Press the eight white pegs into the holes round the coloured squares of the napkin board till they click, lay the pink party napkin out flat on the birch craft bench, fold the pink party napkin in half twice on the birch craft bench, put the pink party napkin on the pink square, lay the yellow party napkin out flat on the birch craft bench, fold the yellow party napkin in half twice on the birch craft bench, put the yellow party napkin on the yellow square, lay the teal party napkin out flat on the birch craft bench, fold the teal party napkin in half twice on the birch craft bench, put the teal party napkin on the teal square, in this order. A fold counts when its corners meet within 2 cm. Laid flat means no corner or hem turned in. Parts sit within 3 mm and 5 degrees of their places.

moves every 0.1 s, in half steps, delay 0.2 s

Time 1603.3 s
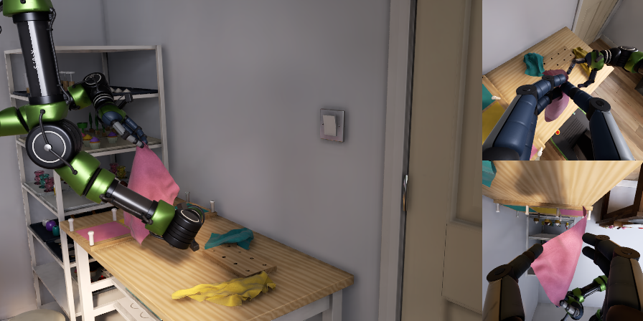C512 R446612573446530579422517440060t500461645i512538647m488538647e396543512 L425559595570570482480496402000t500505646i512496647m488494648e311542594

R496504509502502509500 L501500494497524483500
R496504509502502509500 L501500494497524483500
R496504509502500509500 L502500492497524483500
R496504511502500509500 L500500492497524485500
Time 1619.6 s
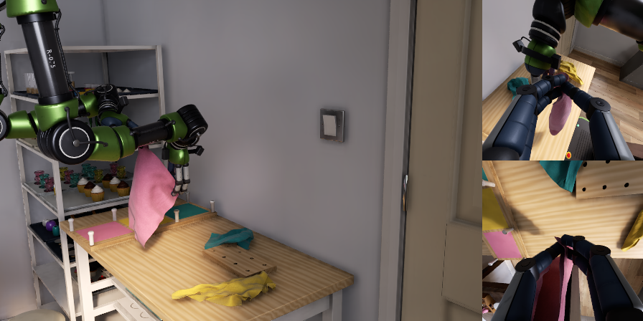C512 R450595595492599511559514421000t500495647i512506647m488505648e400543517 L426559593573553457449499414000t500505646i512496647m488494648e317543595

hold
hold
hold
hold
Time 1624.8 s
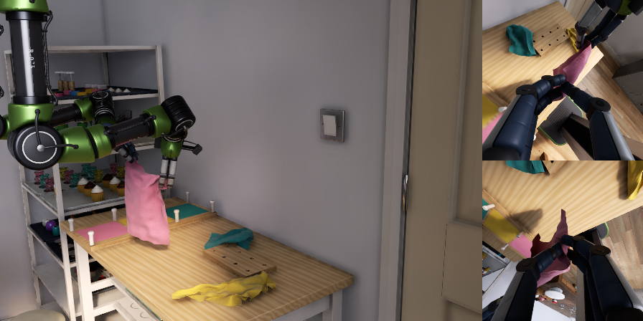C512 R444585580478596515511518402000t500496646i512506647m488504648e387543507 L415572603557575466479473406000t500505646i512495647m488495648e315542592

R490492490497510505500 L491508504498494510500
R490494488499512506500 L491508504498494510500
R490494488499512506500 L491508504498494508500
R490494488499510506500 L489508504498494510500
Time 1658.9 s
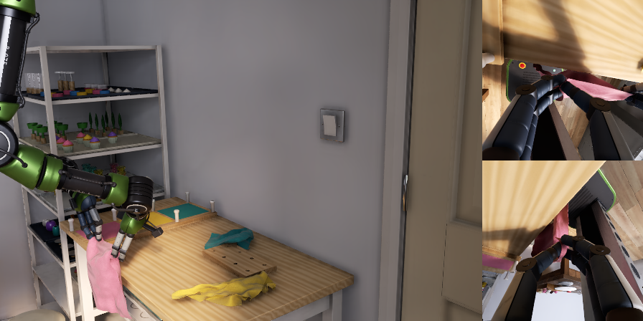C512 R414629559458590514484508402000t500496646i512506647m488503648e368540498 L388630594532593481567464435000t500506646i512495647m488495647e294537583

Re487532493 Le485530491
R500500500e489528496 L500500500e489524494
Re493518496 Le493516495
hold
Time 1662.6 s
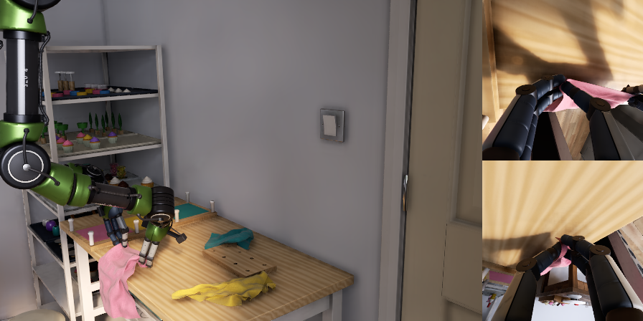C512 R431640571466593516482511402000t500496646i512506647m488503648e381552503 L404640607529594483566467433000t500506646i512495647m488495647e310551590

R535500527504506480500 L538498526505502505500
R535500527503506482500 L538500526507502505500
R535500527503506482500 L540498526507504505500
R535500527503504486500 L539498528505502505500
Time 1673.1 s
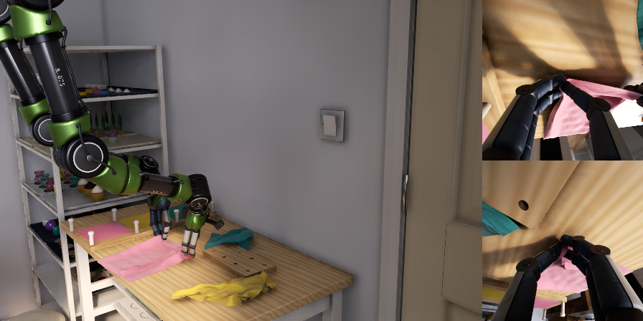C512 R458643592477597508480504402000t500497646i512506647m488503648e406552521 L432643628507597477566479428000t500506646i512495647m488495647e351549614

R505502505491498504500 L505502505494502511500
hold
hold
hold
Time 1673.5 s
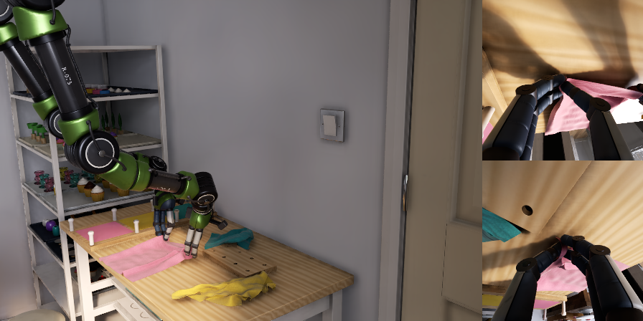C512 R459644594473596502481497402000t500497646i512506647m488503648e411550526 L433644629499596473567480428000t500506646i512495647m488495647e360545620

hold
hold
L498498500
hold
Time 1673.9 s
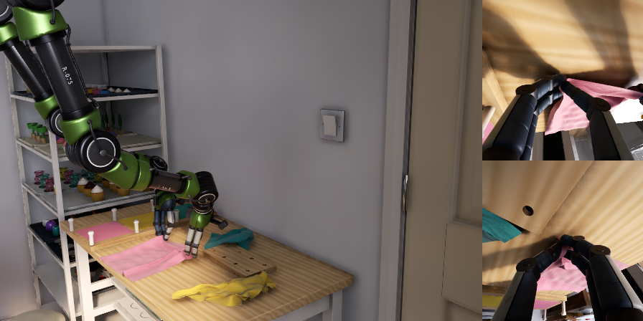C512 R459644594473596502481496402000t500497646i512506647m488503648e411550526 L433644629498596473567481428000t500506646i512495647m488495647e361544620

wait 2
Rt500512493i500491495m500491494 Lt500487493i500510495m500509495
Rt500497497i500503498m500504497 Lt500502497i500496498m500496498
Rt500484499i500513499m500515499 Lt500515499i500485499m500485499
Rt500481500i500516500m500518500 Lt500518500i500483500m500483500
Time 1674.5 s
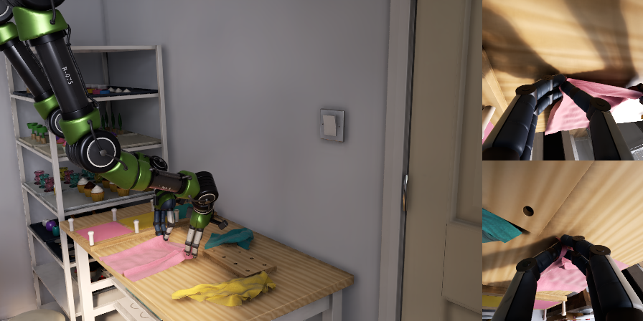C512 R460644594473596502481496402000t500496646i512506647m488504647e412550527 L433644629498596473567481428000t500506646i512495647m488495647e361544620

Rt500482501i500514501m500516501 Lt500516501i500485501m500485501
Rt500492500i500507500m500508500 Lt500507500i500493500m500492500
Rt500498500i500502500m500502500 Lm500497500
hold
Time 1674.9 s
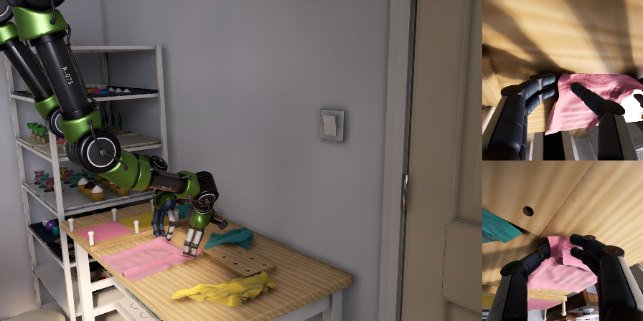C512 R460644594473596502481496402026t500478645i512520646m488520647e412550527 L433644629498596473567481428027t500523646i512479647m488479647e361544620

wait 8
R496498497 L496496499
hold
hold
L498498498
hold
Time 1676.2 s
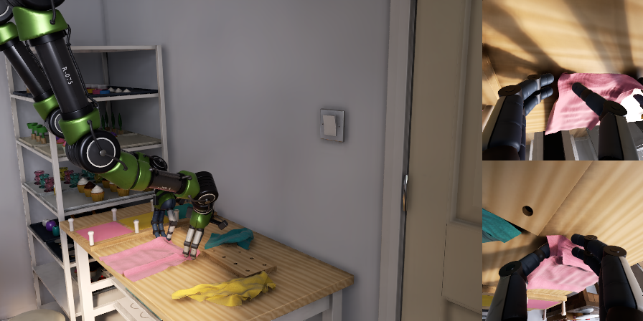C512 R459644594473596502481496402027t500477645i512521646m488521647e411550526 L433644629498596473567481428028t500523645i512478646m488478647e361544620

hold
Rt500504500i500496500m500495500
hold
Rt500505500i500496500m500495500
Rt500505500i500496500m500495500
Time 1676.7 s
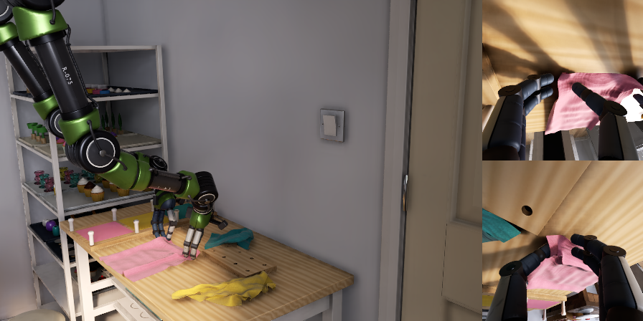C512 R459644594473596502481496402023t500479645i512520646m488519647e411550526 L433644629498596473567481428028t500523645i512478646m488478647e361544620

Rt500505500i500496500m500495500
Rt500505500i500496500m500495500
Rt500505500i500496500m500495500
Rt500505500i500496500m500495500
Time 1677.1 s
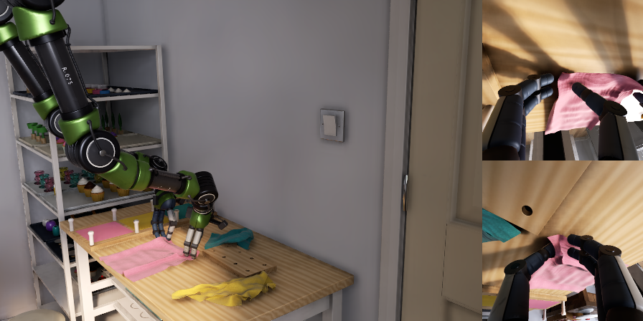C512 R459643594473596502481496402012t500485645i512515646m488513647e411550526 L433644629498596473567481428028t500523645i512478646m488478647e361544620

Rt500505500i500496500m500495500
Rt500505500i500496500m500495500
Rt500505500i500495500m500495500
Rt500505500m500495500
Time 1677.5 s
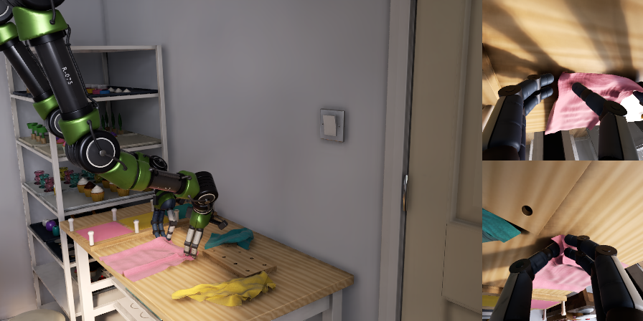C512 R459643594473596502481496402002t500491645i512511646m488508647e411550526 L433644629498596473567481428028t500523645i512478646m488478647e361544620

Rt500505500i500495500m500494500
Rt500506500i500495500
Rt500503499i500495500
Rt500502499i500494500m500495498
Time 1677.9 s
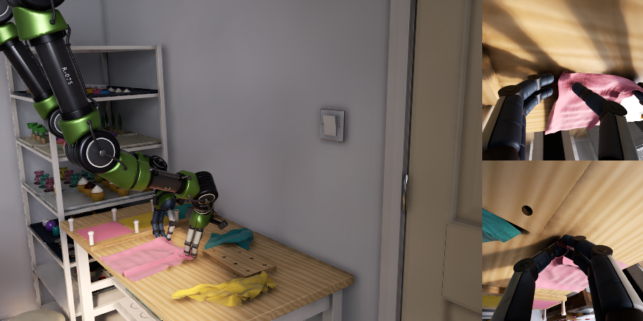C512 R459643594473596502481496402000t500493647i512506647m488506649e411550526 L433644629498596473567481428028t500523645i512478646m488478647e361544620

Rt500507497i500496498m500492497
Rt500511496i500495497m500490496
Rt500513494i500493496m500489495
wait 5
L498488500t500507500i500493500m500493500
L498476502t500511500i500489500m500489500
L496464499
L491458496504500499500m500494500
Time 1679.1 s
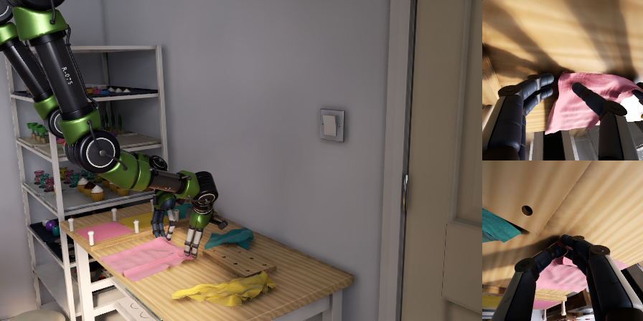C512 R459643594473596502481496402000t500494647i512505647m488505649e411550526 L433643629498596473567481428030t500524645i512477646m488477647e360545620

L484456491513500496500
L479454484522500492500
L473454480526500491500
L474454478528500491500
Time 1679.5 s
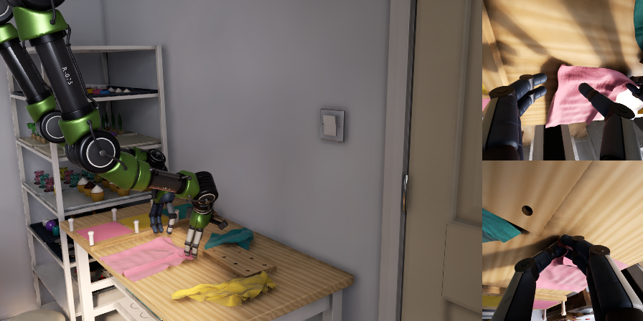C512 R459644594473596502481496402000t500494647i512505647m488505649e411550526 L432637629499597475566482427049t500534645i512468646m488467647e354548616

L477460481524500493500
L482470486517500495500
L489482492511498496500
hold
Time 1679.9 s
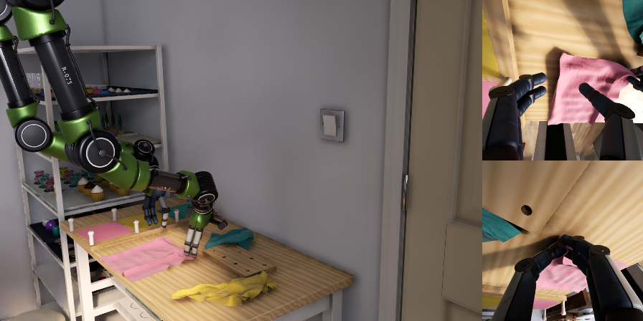C512 R459643593473596502481496402000t500494647i512505647m488505649e411550526 L428630626504599490566490425050t500534645i512467646m488467647e340552607

L496496497
hold
hold
hold
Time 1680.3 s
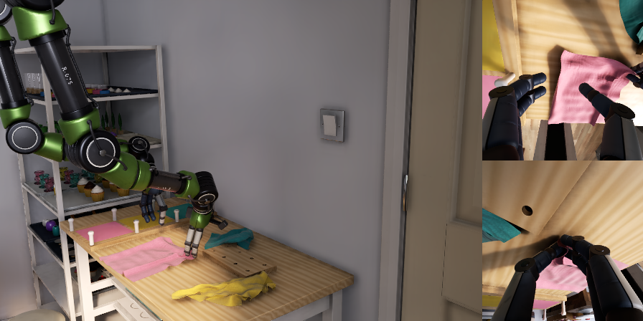C512 R459643594473596502481496402000t500494647i512505647m488505649e411550526 L427628625505600495566493425050t500534645i512467646m488467647e337553604

L493500484500502500500t500504500i500495500m500496500
L488504467502502502500t500513500i500487500m500487500
L485506444504502503500t500521500i500479500m500479500
L481508429505502505500t500521500i500479500m500479500
L479508420505504505500
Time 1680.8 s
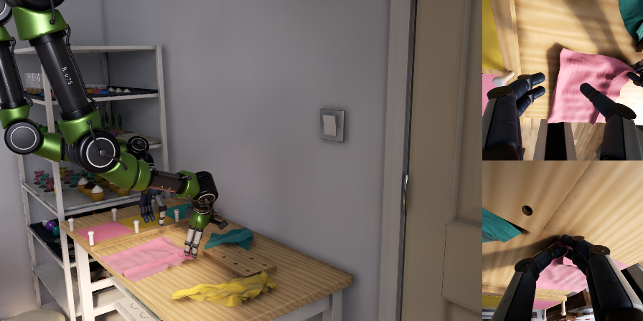C512 R459643594473596502481496402000t500494647i512505647m488505649e411550526 L426628623505600495566493425057t500538645i512463647m488463647e335553604

L477508418505504505500
L477508418505504505500
L479508420505504505500
L479508420m500499500
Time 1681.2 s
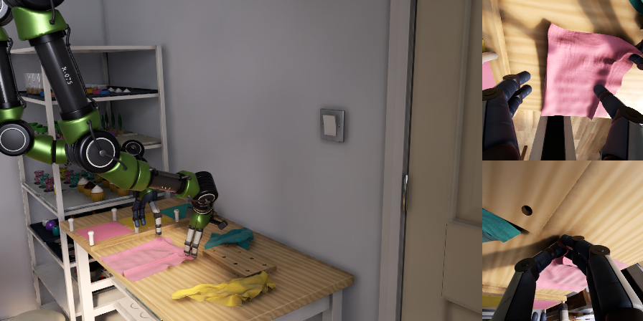C512 R459643593473596502481496402000t500494647i512505647m488505649e411550526 L423629611502600499565498424098t500558646i512443647m488443647e331553601

L479508420505502503500
L477512418505502505500
L477514418505504505500
L477518418505504505500
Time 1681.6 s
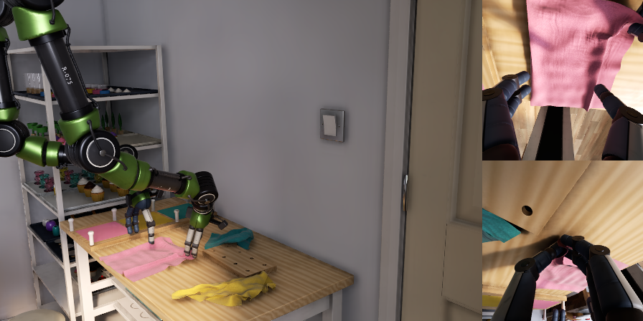C512 R459643594473596502481496402000t500494647i512505647m488505649e411550526 L420631598499600502563502423099t500559645i512443647m488442647e326553600

L477522420507506505500
L478532424507506505500
L481538433507506505500
L487542453505504505500
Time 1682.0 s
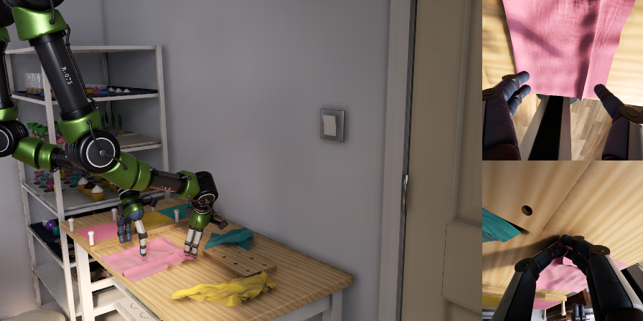C512 R459643593473596502481496402000t500494647i512505647m488505649e411550526 L417634584496600506561507421099t500559645i512443647m488442647e325553600

L495538473
L498526489
hold
L498504500
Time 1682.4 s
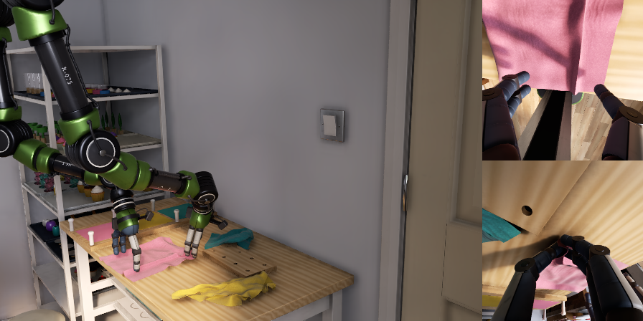C512 R459643593473596502481496402000t500494647i512505647m488505649e411550526 L414641575493599510559512420099t500559645i512442647m488442647e328553599

hold
hold
hold
L498502500
L498504498
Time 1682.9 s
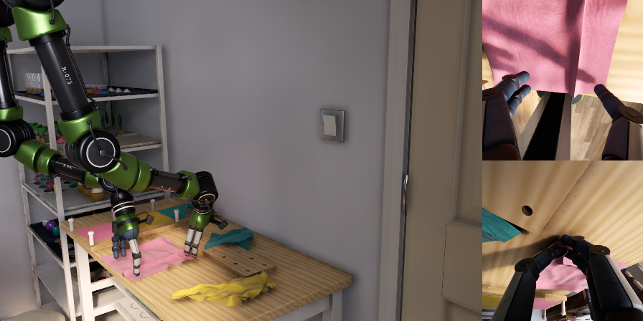C512 R459643593473596502481496402000t500494647i512505647m488505649e411550526 L414642575493599509559512420099t500559645i512442647m488442647e329553599

L498508498
L500510498
L500512500
L500512500
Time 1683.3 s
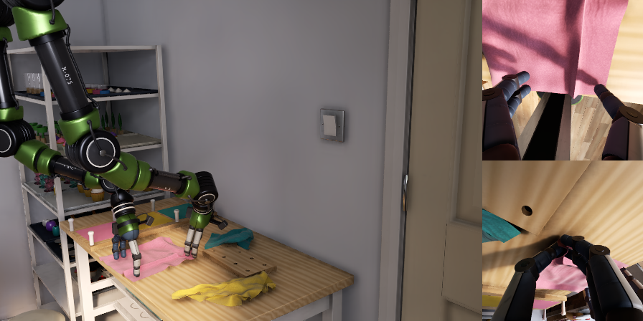C512 R459643593473596502481496402000t500494647i512505647m488505649e411550526 L414643575493599509559512420099t500559645i512442647m488442647e329553599

L498510500
L498498500
Lt500501500
hold
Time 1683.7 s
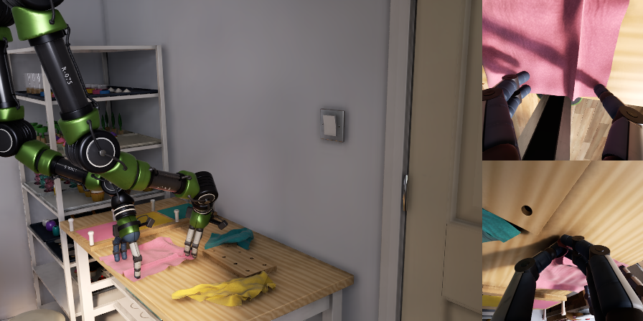C512 R459643593473596502481496402000t500494647i512505647m488505649e411550526 L415645575493599509559511420099t500558645i512442647m488442647e330553599

Lt500501500
hold
hold
hold
L498500500
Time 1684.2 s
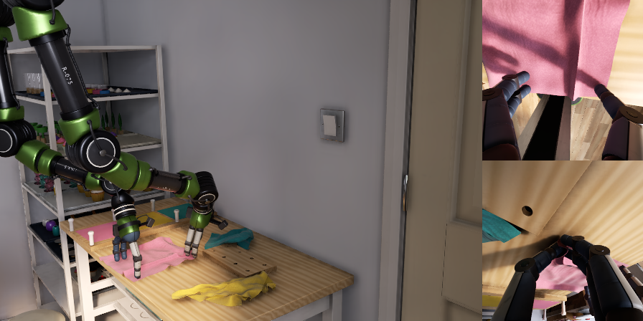C512 R459643593473596502481496402000t500494647i512505647m488505649e411550526 L415644575493599509559512420100t500559645i512442647m488442647e330553599

hold
L496502499
L496504499
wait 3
R501498496 L500504498
R505498493 L504504493
R509498487 L508504489
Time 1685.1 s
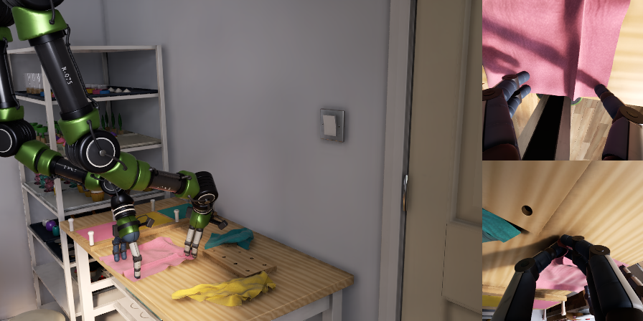C512 R459643593473596502481496402000t500494647i512505647m488505649e411550526 L415645575493599509559511420100t500559645i512442647m488442647e330553599

R511498484 L511504484t500501500
R514498482 L514504482
R514498482 L514504480
R516500483 L514504480t500502500
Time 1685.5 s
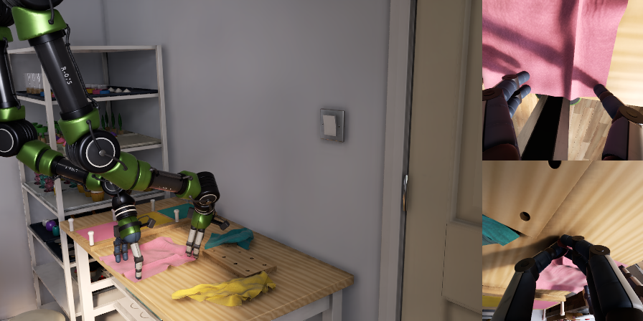C512 R461643592473596502481496402000t500494647i512505647m488505649e412550526 L416645573493599509559511420098t500558646i512442647m488442647e332553599

R514500482 L514504480
R516498483 L514504482t500503500
R516498483 L512506482
R516498483 L512506482t500504500
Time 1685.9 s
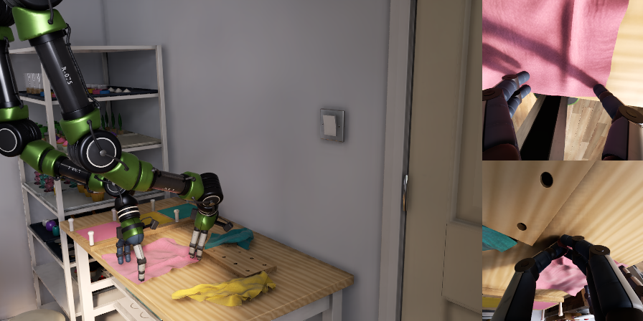C512 R464643589473596502481496402000t500494647i512505647m488505649e413550526 L419645570493599509559511420098t500557646i512442647m488442647e335553598

R514500482 L512506482
R516500483 L514506482
R516500483 L514506482
R516498483 L514506482t500504500
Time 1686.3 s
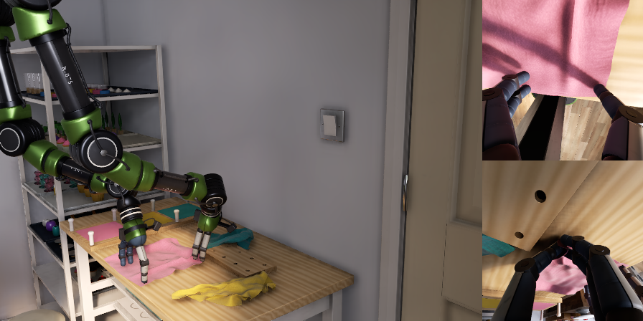C512 R466643586473596502481496402000t500494647i512505647m488505649e414550525 L421645567494599508559510420099t500558646i512442647m488442647e338552597

R516498483 L512506482t500504499
R516500483 L512506482
R516500483 L511506484
R511500486 L511506486
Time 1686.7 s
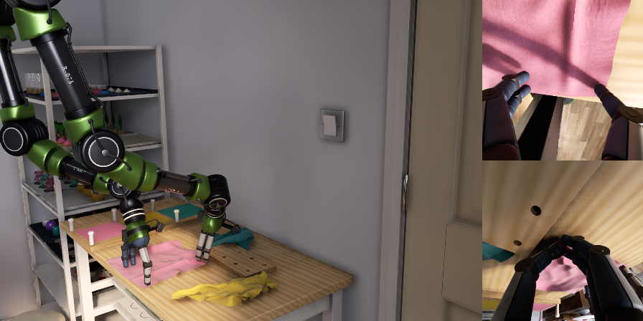C512 R469643583473596502481496402000t500494647i512505647m488505649e415550525 L424645564494599508559510420100t500559646i512442647m488442647e341552595

R508498489 L508506489
R505498493
Lt500502500
hold
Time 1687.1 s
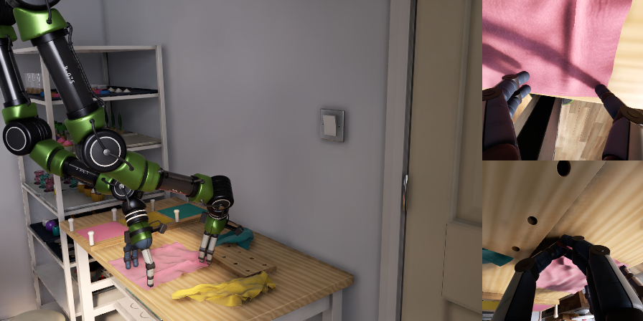C512 R471644581473596502481496402000t500494647i512505647m488505649e417549525 L426645562494599508559510420100t500560645i512442647m488442647e344551594

hold
Ri500493497
Rt500506496i500498497m500495496
Rt500495498i500506499m500505498 Lt500501501
Rt500488499i500512500m500512499
Rt500486500i500513500m500513499
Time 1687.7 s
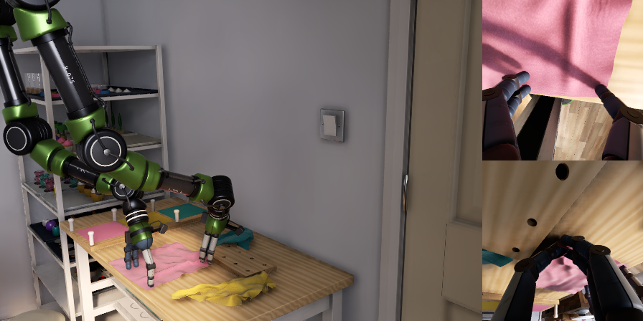C512 R472643581473596502481496402000t500494646i512506647m488505648e417549525 L426645562494599508559510420100t500560645i512442647m488442647e344551594

Ri500509500 L496506499
Rt500496500i500504500m500505500
hold
Lt500502499
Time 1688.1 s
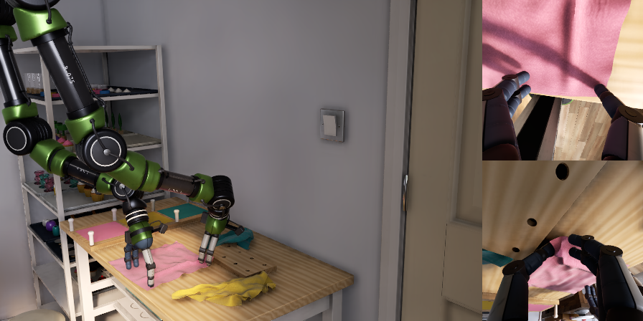C512 R472643581473596502481496402020t500481646i512518646m488517646e417549525 L427645562494599508559510420099t500559646i512442647m488442647e344551594

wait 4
R504498493 L496500499
R509498485 L498494500
R515494474 L498484500
R520492469 L498476502
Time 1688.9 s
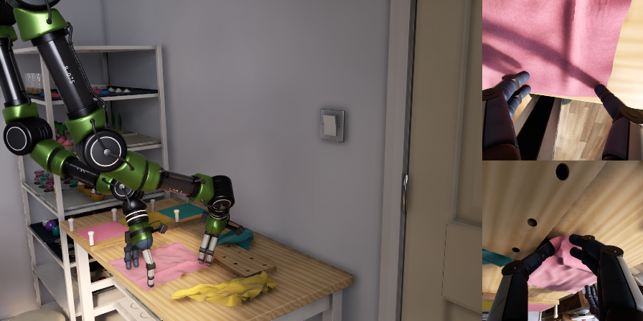C512 R472643581473596502481496402021t500480646i512518647m488518647e417549525 L426645562494599508559510420100t500559645i512442647m488442647e345551594

R523488464 L497472504t500499500
R521486465 L495470507
R516482469 L495468515498500498500
R511482476 L493468523495500495500
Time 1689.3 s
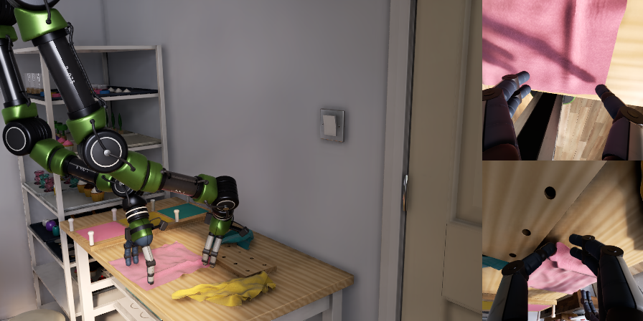C512 R475643576473596502481497402021t500480646i512518647m488518647e418549524 L426642562493599509559512420101t500561645i512442647m488442647e343552594

R508478481 L490470531493500495500
R505476485 L489472535493500495500
R503474486 L488474538493500495500
R503474486 L488474538493500495500
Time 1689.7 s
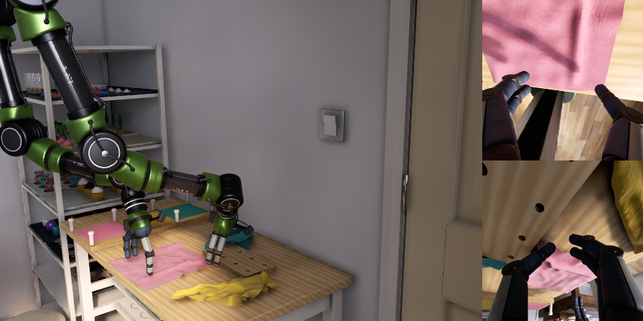C512 R478640571473596502481497402021t500481646i512518647m488518647e418549522 L426637565495600507559509420100t500560645i512442647m488442647e339552596

R498474487 L488476538493500496500
R496476487 L492476539495500495500
R490476488501500496500 L492478541496500497500
R482476486501500494500 L496480542
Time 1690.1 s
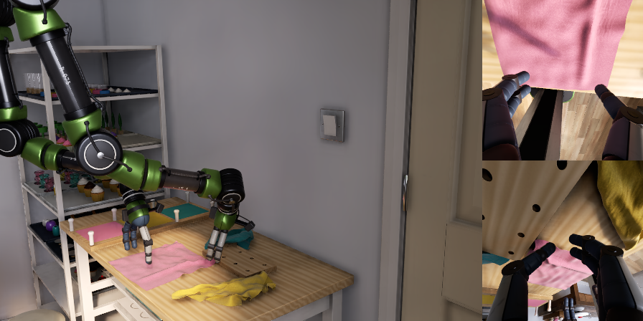C512 R479636569473596502481497402021t500480646i512518647m488518647e416550521 L424632571498600503559504419100t500560645i512442647m488442647e333553599

R476474487504500491500 L495482544
R472474488504500491500 L497482544
R469474490504502491500 L499482545
R467474489504502491500 L499482545
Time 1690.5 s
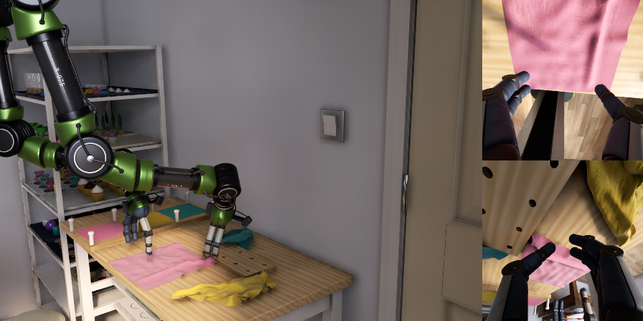C512 R477632567476597503481498402021t500480646i512518647m488518647e410551518 L423629578499600501559501419100t500560645i512442647m488442647e330553599

R467474489504500491500 L502482543
R467474491504500491500 L502482543
R467474491504500491500 L502482541
R469474492504500491500 L502482541
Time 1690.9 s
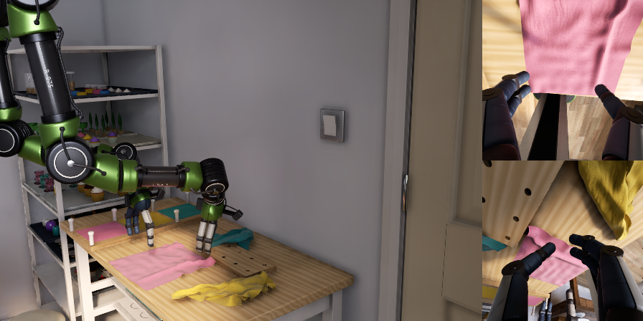C512 R472627565481598505480501402021t500480646i512518647m488518647e401553514 L423626586499600501559501419100t500560645i512442647m488442647e329553600

R475478493502500492500 L501486537
R481482494501500494500 L500488529
L498494518
L498496508
